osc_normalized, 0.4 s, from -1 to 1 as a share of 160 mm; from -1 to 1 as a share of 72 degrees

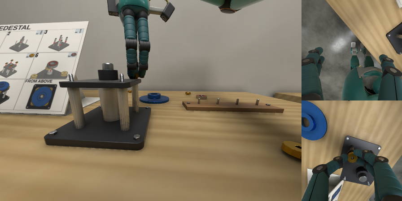R 370 -186 108, -1 0 -100, -91 42 1, 15, tips 0 -17 145, 12 12 146, -12 18 147. L 330 149 179, 0 0 -100, 0 -100 0, 126, tips 0 75 145, 12 -74 147, -12 -74 147. Base. Camera 170 -61 101, 74 -62 -26, -65 -76 0

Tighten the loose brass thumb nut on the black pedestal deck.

[0.098, -0.046, 0.163, 0.003, -0.001, 0.144, 0.59, 0.000, -0.078, 0.016, 0.000, 0.075, 0.005, 0.000, 0.076, 0.012, 0.000, 0.000, 0.000, 0.000, 0.000, 0.000, -1.00, 0.000, 0.000, 0.000, 0.000, 0.000, 0.000, 0.000, 0.000, 0.000, 0.000, 0.000, 0.000]
